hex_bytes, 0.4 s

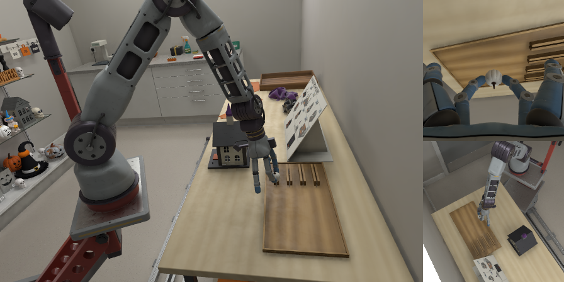R 127 565 789, 23 97 -9, 35 0 94, 126, tips 18 -95 135, 18 93 137, -18 23 149, -18 -23 149. Base. Camera 702, -6 46 89, 99 12 0

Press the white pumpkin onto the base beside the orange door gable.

C66A245EC7CC80172900A800800800800800800800800800800800800800800800
